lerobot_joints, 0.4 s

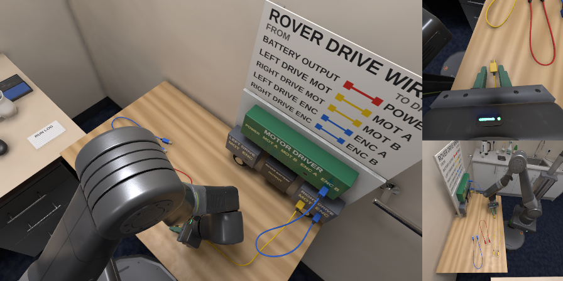R joints 87 47 96 33 67 -150, 136 -339 48, 49 42 -77, 65 -76 0, 26. Torso joints 452. Camera -67 -296 843, 45 -30 -84, -47 -88 6
{"j1.pos": 87.1, "j2.pos": 47.4, "j3.pos": 96.1, "j4.pos": 33.4, "j5.pos": 67.4, "j6.pos": -149.5, "grip.pos": 23, "t1.pos": 451.8}

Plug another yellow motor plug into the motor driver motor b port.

{"j1.pos": 85.0, "j2.pos": 51.0, "j3.pos": 95.8, "j4.pos": 33.3, "j5.pos": 65.1, "j6.pos": -152.3, "grip.pos": 31, "t1.pos": 451.8}
